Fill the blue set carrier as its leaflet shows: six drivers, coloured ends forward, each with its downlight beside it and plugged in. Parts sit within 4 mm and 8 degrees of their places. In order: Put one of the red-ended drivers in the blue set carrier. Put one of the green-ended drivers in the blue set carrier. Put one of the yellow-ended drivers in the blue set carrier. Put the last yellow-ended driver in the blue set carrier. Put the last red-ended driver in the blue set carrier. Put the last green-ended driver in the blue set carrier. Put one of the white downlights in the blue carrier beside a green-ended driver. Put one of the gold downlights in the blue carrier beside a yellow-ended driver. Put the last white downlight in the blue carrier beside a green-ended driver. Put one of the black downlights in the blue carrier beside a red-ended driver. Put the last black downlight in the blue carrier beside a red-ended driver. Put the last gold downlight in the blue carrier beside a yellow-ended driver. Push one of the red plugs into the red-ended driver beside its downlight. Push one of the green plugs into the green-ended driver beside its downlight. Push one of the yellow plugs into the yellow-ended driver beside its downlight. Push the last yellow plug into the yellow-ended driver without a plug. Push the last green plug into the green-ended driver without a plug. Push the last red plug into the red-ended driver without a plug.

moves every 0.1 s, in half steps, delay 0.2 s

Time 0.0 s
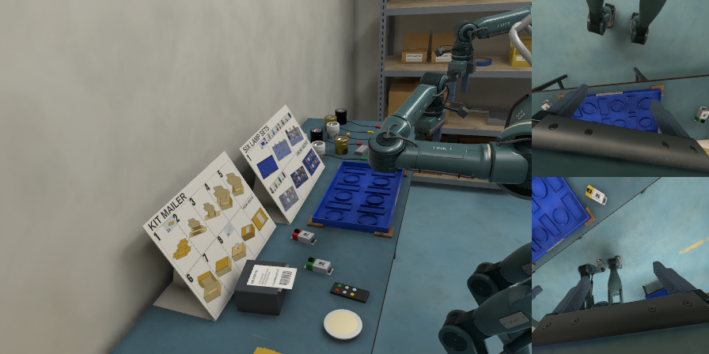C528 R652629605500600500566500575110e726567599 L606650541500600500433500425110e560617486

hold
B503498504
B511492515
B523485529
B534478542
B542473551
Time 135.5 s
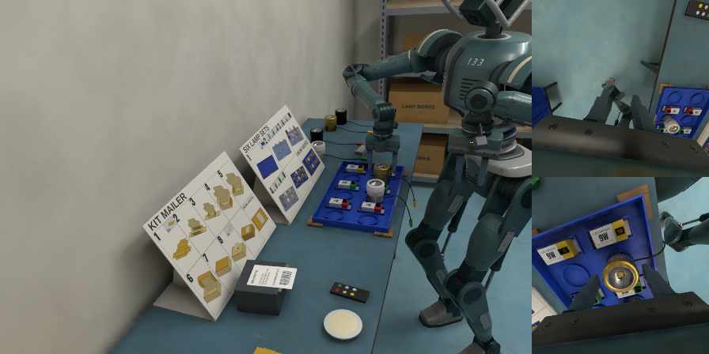C528 R585684592500600500589500454076e575617667 L611641479500600500415500553039e674600442

R464470558502478501500
R454484574500470500500e544464573
R449492583500466500500
R448494585500464500500
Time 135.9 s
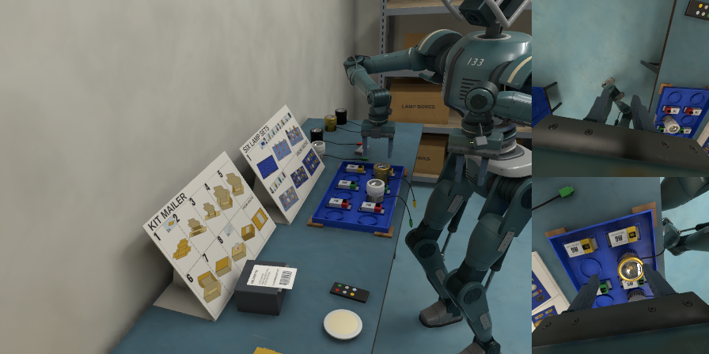C528 R581675599500600501593500463076e578612674 L611641479500600500415500553039e674600442

R446494584500464500500
R448492581500464500500
R447492583500464500500
R446494584500464500500
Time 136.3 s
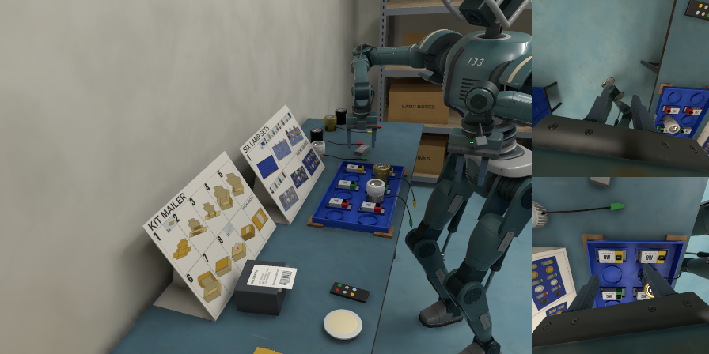C528 R569673619500600500600500491076e593605691 L611641479500600500415500553039e674600442

R445496582500466500500
R442496579502466501504
R431500572502466501500
R423504563499470502500
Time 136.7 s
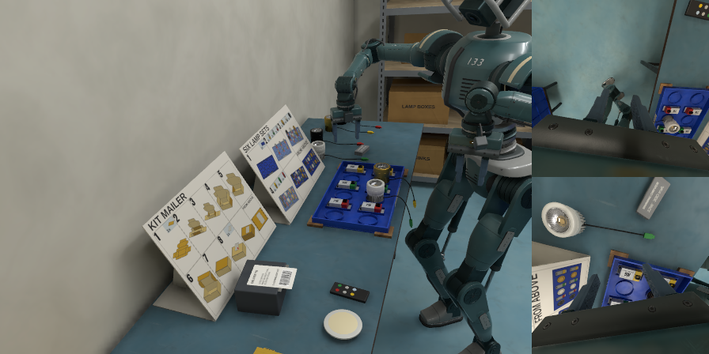C528 R557672637501600500599499516076e601603697 L611641479500600500415500553039e674600442

R421508558499472502500e486496492
R428512554502474501500
R447520545502482501500
R470530533500490500500
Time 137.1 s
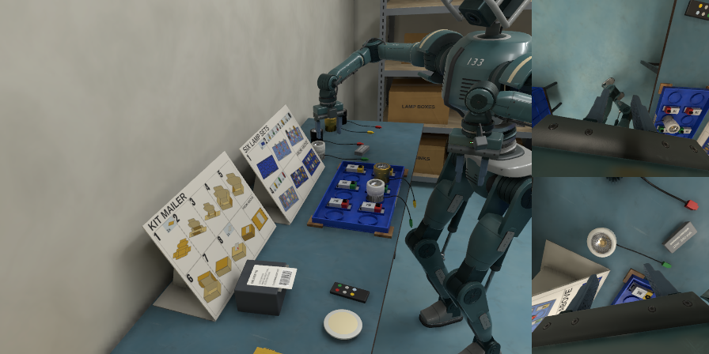C528 R541673651500600500593500537080e598603696 L611641479500600500415500553039e674600442

R488530521500496500503
R496522513
R498512506501500502495
hold
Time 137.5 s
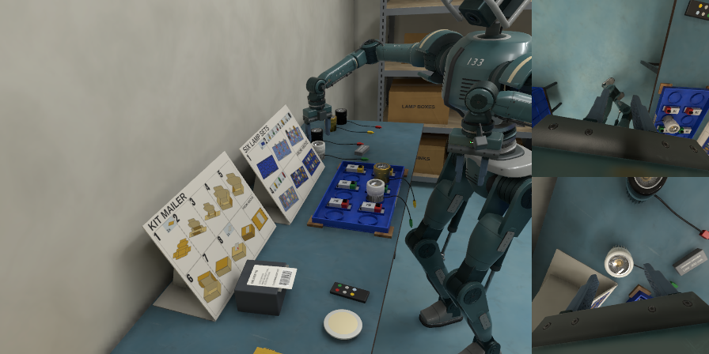C528 R536679657501600500590499543083e597604695 L611641479500600500415500553039e674600442

hold
hold
hold
R500508500
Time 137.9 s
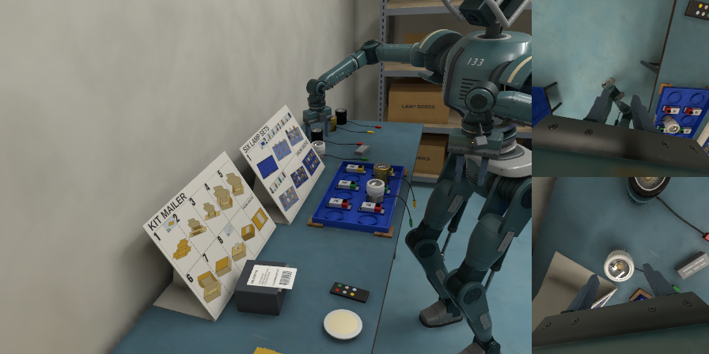C528 R535680657500600501590500543078e597604695 L611641479500600500415500553039e674600442

R498516499500500500503
R498528499
R499536498500500500495
R499540498
R499540498498502499500
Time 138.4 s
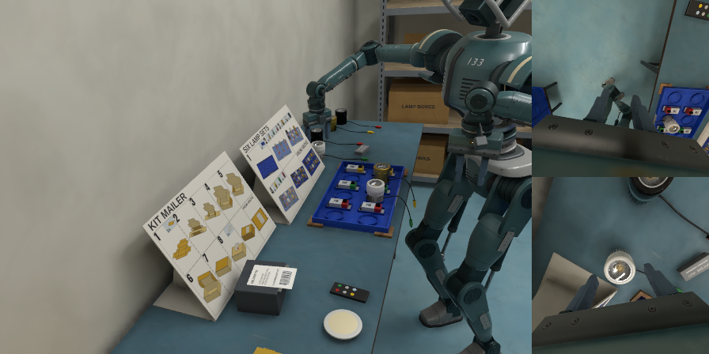C528 R535684657500600501590500543081e596606694 L611641479500600500415500553039e674600442

R499532498
R500522500
hold
R501502498
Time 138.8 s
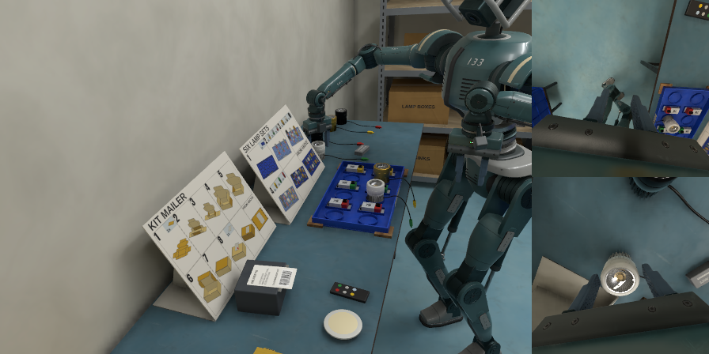C528 R535691657500600500591500542074e595608692 L611641479500600500415500553039e674600442

hold
hold
R500500500500500500495
hold
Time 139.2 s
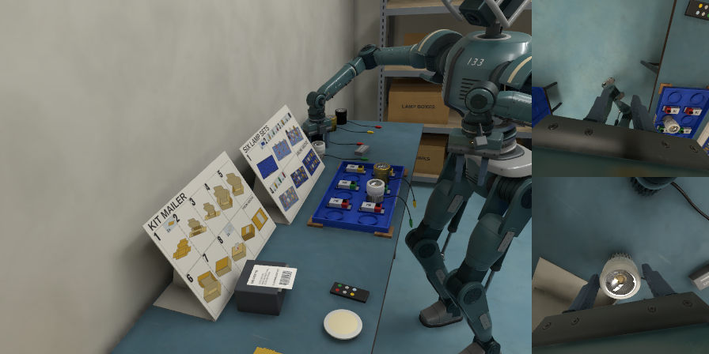C528 R535692657500600500591500543074e595609692 L611641479500600500415500553039e674600442

R500500500500500500495
hold
R500500500500500500495
hold
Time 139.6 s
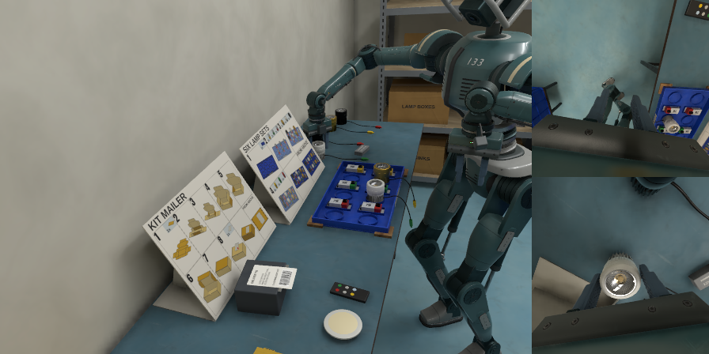C528 R535692657500600500591500543064e595609692 L611641479500600500415500553039e674600442

R500500500500500500495
hold
R500500500500500500495
hold
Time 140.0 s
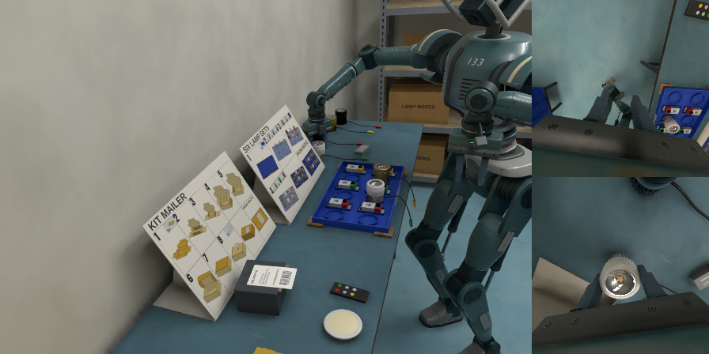C528 R535692657500600500591500543058e595609692 L611641479500600500415500553039e674600442

hold
R500496500
R502490499500500500504
R505480497
R509470496
R516458496
R521448493
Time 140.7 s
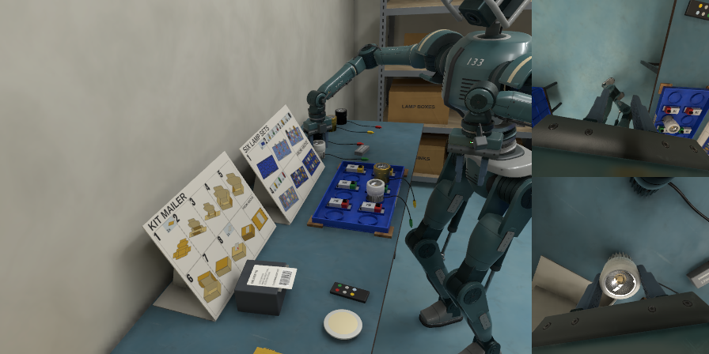C528 R536689656500600500590500543058e596607694 L611641479500600500415500553039e674600442

R527438491
R532430490501500498500
R537426488
R541424487
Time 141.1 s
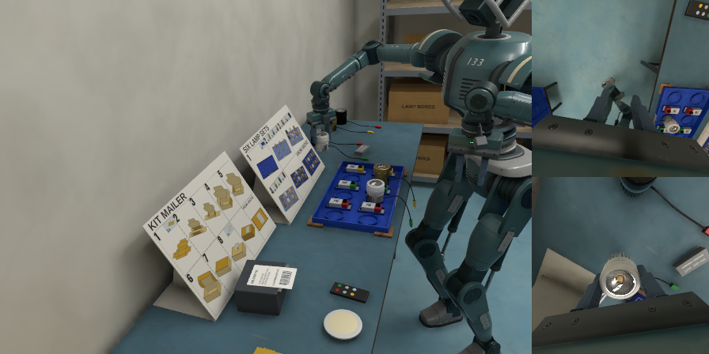C528 R541678655500600500591500543058e601604697 L611641479500600500415500553039e674600442

R548424485
R551426483
R551426483
R546426484
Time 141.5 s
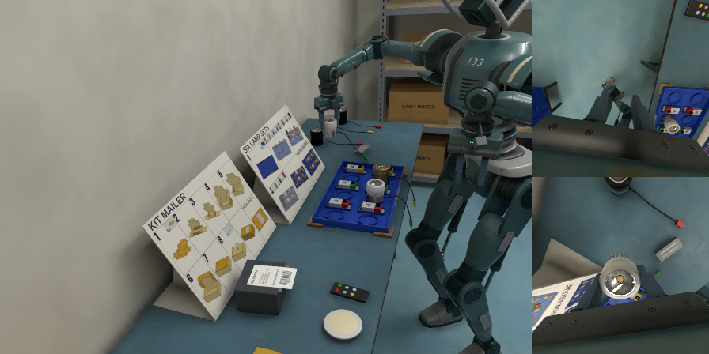C528 R550662652500600500590500543058e607600701 L611641479500600500415500553039e674600442

R542426483
R538428478
R529438471
R519448462e479484488
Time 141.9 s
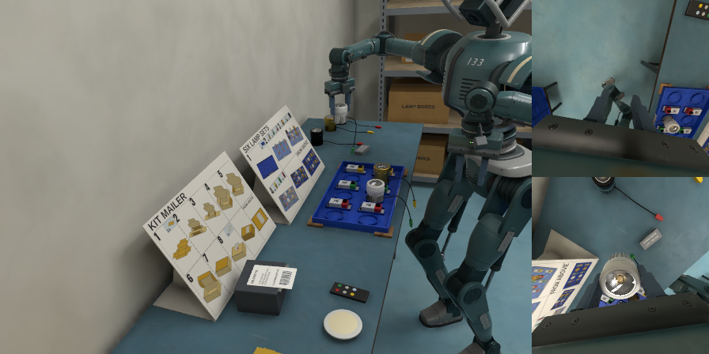C528 R560646648500600500590500543058e611598703 L611641479500600500415500553039e674600442

R510458451
R505466441
R500478429
R496486420
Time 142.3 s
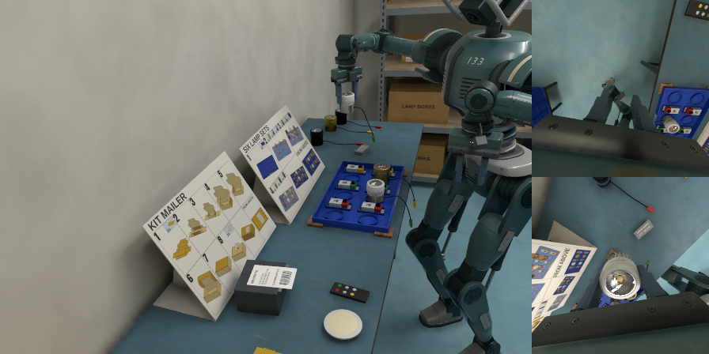C528 R563635640500600500590500543058e604595699 L611641479500600500415500553039e675599442

R494492413e431484449
R494494411
R496494412
R496494413
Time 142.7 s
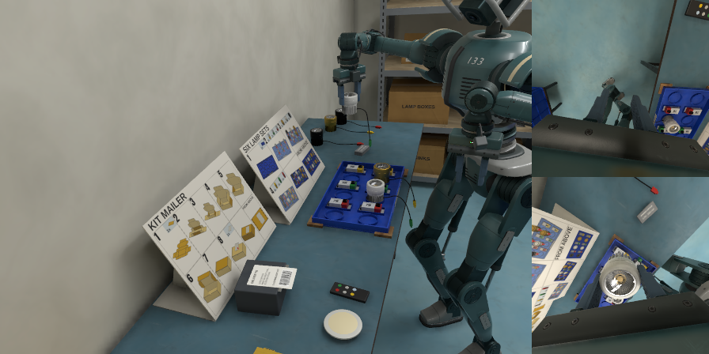C528 R562633622501600501591499543058e589592688 L611641479500600500415500553039e674599442

R498496414
R502496415e452484430
R504498416499502502500
R505498418499504502500
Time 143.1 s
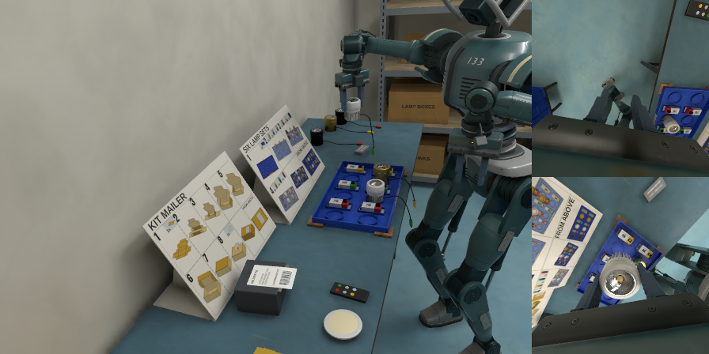C528 R562632604501600500590499543058e577590674 L611641479500600500415500553039e674599442

R509500419500504500500
R512502422500504500500
R516502423498504499500
R517500428498504499500
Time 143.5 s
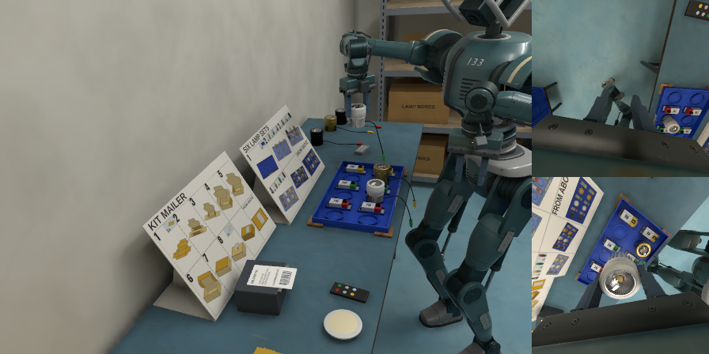C528 R563632586500600501592499540058e569588658 L611641479500600500415500553039e674600442

R517500434499504502500
R515500442499504502500e489488445
R511500453500504500500
R508500465
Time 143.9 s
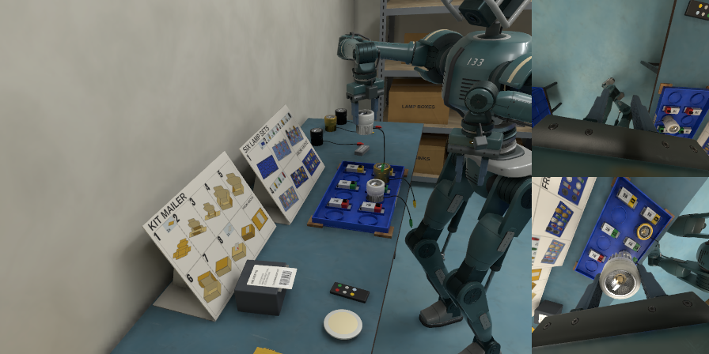C528 R567632572500600501593500537058e566586645 L611641479500600500415500553039e674599442

R507502477
R504500485
R502500492
hold
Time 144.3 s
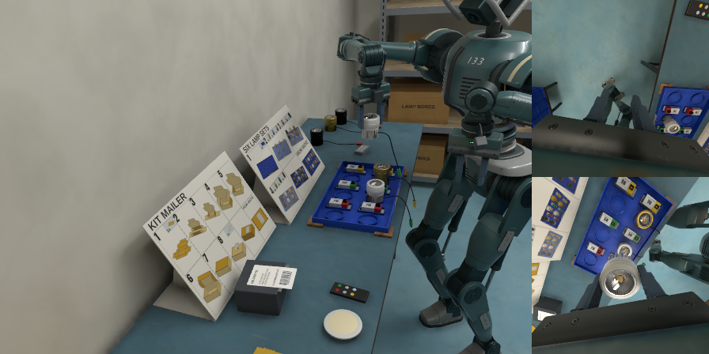C528 R568632565500600501593500536058e565586639 L611641479500600500415500553039e675599442

R500500500500502500500
R500500500
hold
hold
